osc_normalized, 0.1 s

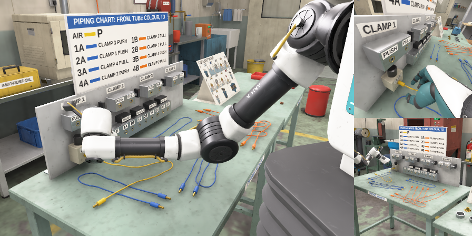R 463 -564 89, 39 -31 -87, -62 -78 0, 14, tips 15 26 124, 15 68 126, 6 43 74, -10 40 66, -21 39 59. Base. Camera 430 251 528, -27 -88 -38, -96 29 1

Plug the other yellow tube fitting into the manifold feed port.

[-0.016, 0.057, 0.011, 0.000, 0.000, 0.100, 0.70, 0.000, 0.000, 0.000, 0.000, 0.000, 0.000, 0.000, 0.000, 0.000, 0.000, 0.000, 0.000, 0.000, 0.000, 0.000, 0.000, 0.000, 0.000]
